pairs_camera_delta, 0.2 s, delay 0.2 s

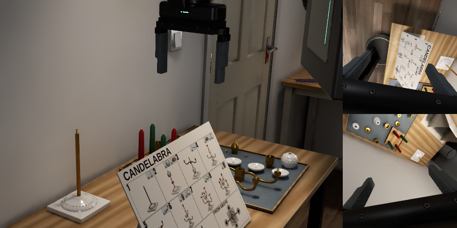R 103 -364 1688, -34 94 -7, 29 3 -96, 110. L 33 -77 891, -3 95 30, -83 -19 52, 110. Camera 1507, 3 -95 -31

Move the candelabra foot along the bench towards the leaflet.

R: position x=-27 y=+76 z=-24 rotation rx=-7.1 ry=-23.4 rz=+9.1 | L: position x=-1 y=+0 z=+0 rotation rx=-0.1 ry=+0.0 rz=+0.0
